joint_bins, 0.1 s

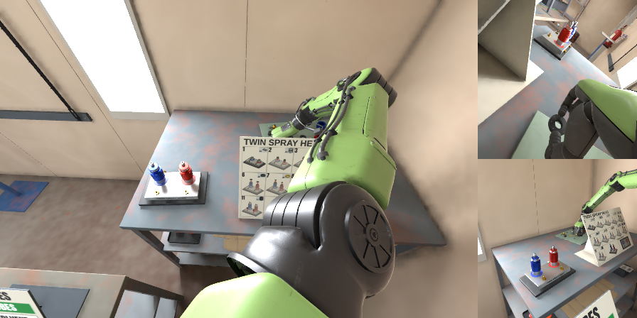R joints -59 94 57 57 58, 300 -603 897, 0 0 -100, 73 68 0, 16, tips 17 25 107, 17 67 108, 6 45 64, -10 42 57. Torso joints 745. Base. Head -52 50. Camera 97 -61 1496, 39 -51 -77, -79 -61 0

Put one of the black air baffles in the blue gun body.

128 128 127 129 128 2 128 128 128 128 128 128 128 128 128 128 128 128 136 128 128 128 128 128
